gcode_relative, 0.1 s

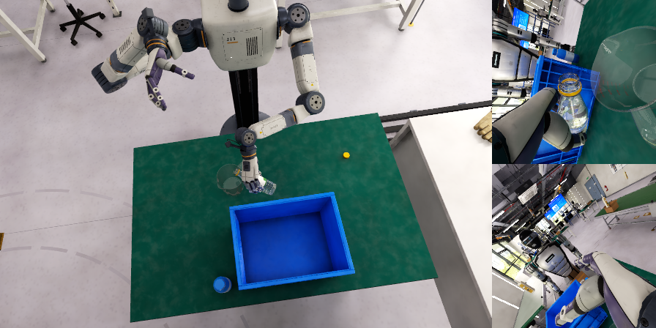R 491 -226 671, 71 66 -24, 67 -74 -4, 96, tips 15 -12 123, 21 106 124, 4 106 125, -13 107 122, -28 104 102. L 628 -22 160, 25 43 -87, -88 47 -3, 47, tips 17 -14 125, 21 -75 126, 3 -78 126, -13 -74 121, -28 -69 109. Camera 1042 -60 1350, -39 0 -92, 13 99 -6

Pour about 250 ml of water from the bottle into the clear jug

T2 G91 G1 X0.0 Y0.0 Z0.0 A0.7 B-0.6 C-0.1 S32.5
